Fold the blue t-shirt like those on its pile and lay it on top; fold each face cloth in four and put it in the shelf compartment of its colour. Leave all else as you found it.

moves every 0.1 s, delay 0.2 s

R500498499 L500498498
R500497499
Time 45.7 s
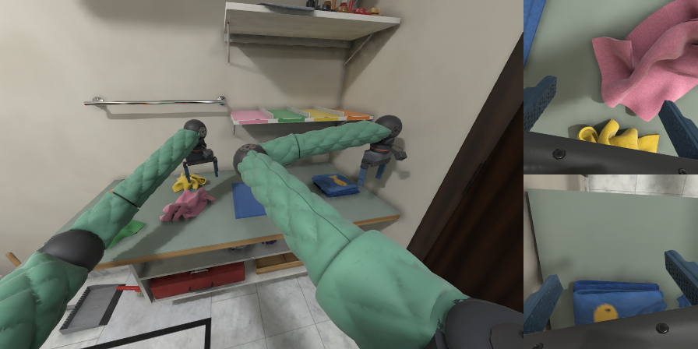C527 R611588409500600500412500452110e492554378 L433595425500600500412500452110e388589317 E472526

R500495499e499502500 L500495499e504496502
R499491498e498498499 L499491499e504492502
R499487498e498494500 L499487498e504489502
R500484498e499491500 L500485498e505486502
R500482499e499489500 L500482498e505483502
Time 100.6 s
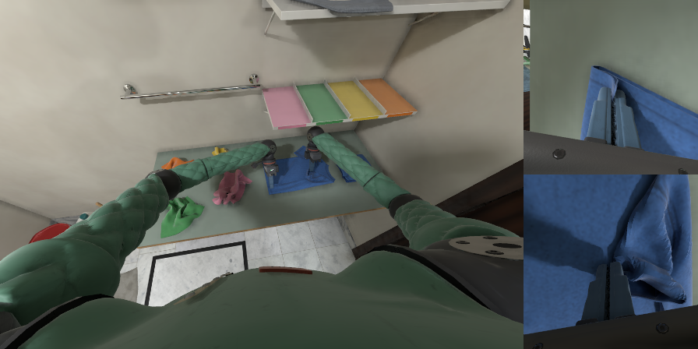C555 R572707403507594466516466407001e630643312 L513707372511579440486561578003e412632328 E491554

hold
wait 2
R499498499500500500518 L499498499500500500516
hold
hold
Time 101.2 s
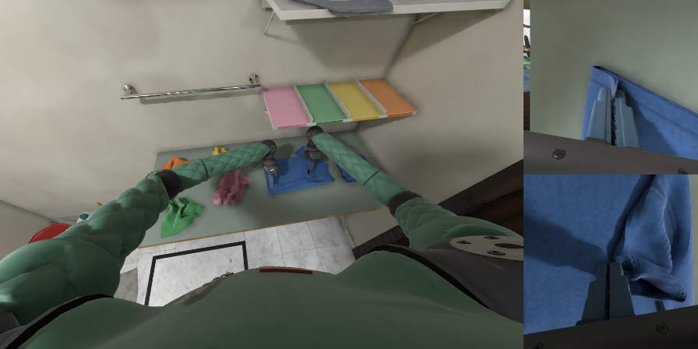C555 R572707404507594467516466407001e630643312 L513707372511579440486561578003e412632328 E491554

hold
hold
hold
hold
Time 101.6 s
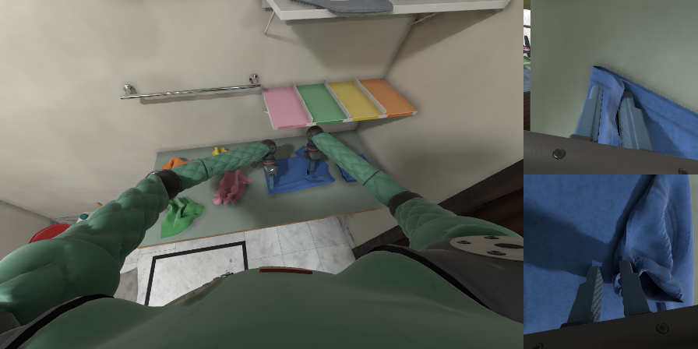C555 R571707404507594467516466407019e630643312 L513707372511579440486561578019e412632328 E491554

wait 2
R498495508501500500500 L498495508503500501500
R496492518504500501500 L496491519507500501500e506487511
R495489526507500501500 L494487529513500502500
R496489526509500501500 L492486531517500503500
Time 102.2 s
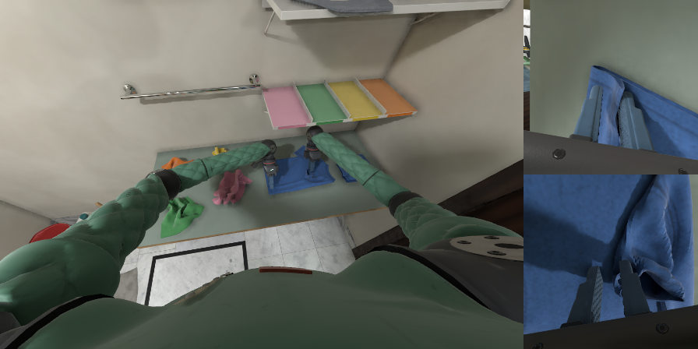C555 R571707405507594467516466407019e630642313 L513706373510580441486560579019e412631328 E491554

R496488524510500502500 L493486529518500503500
R497489520510500502500 L495486526517500503500
R498490514508500501500 L497488519514500502500
R499492507506500501500 L497491512510500501500
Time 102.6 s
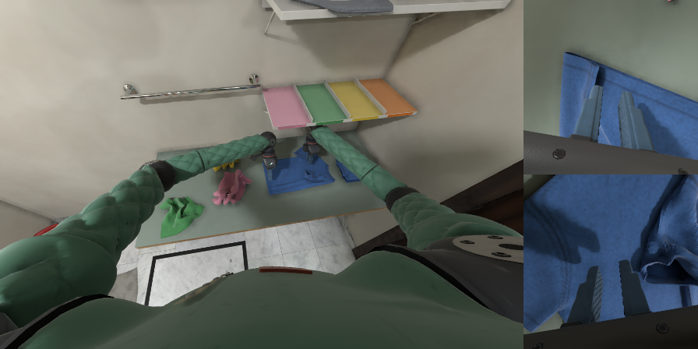C555 R570702417504598479517479404019e628640316 L511701387507592462484539591019e408622333 E491554

R499495503 L498494506505500501500
hold
hold
hold
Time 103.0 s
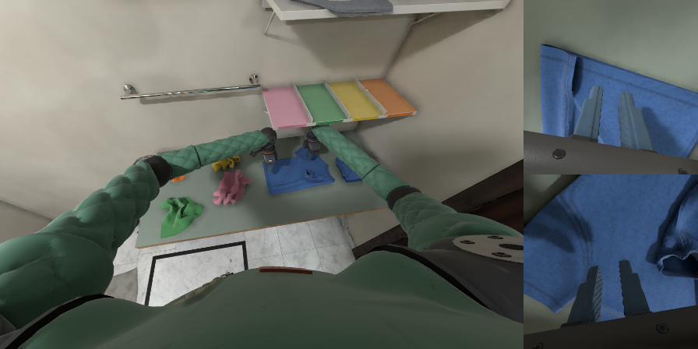C555 R569700420503599486517486402019e629640316 L510698392505596473483528595019e406620334 E491554

R499498498
hold
R499498498 L499499498
R499498497
hold
